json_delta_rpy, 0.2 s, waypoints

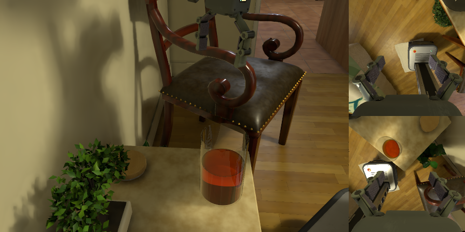R 335 -382 834, 12 -1 -99, -7 -100 1, 106. L 423 216 862, 0 0 -100, 0 -100 0, 106. Camera 763 17 1067, -51 -67 -54, -78 62 -3

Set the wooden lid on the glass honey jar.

{"right": {"position": {"x": 44.5, "y": -37.6, "z": -22.3}, "rotation": {"roll": -1.3, "pitch": -6.5, "yaw": -3.4}}, "left": {"position": {"x": 0.1, "y": 0.2, "z": -0.2}}}
